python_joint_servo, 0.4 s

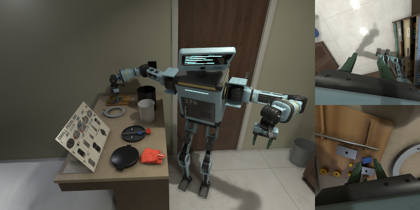R joints 102 116 -96 68 -81 79 -16, 106 -812 941, 0 0 -100, 54 84 0, 35. L joints 115 92 -83 123 96 -99 31, 341 450 1041, 0 -1 -100, -1 -100 1, 60. Torso joints 454. Base. Camera 1295 359 1773, -75 -44 -50, -49 87 -5
right.servo_j([1.774, 2.018, -1.675, 1.180, -1.412, 1.373, -0.284])
right.gripper.move(0.035)
left.servo_j([2.013, 1.599, -1.454, 2.146, 1.682, -1.732, 0.544])
left.gripper.move(0.060)
torso.move(0.454)
base.move(0.000, 0.000, 0.000)

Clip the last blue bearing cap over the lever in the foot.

right.servo_j([1.787, 2.021, -1.749, 1.188, -1.388, 1.304, -0.254])
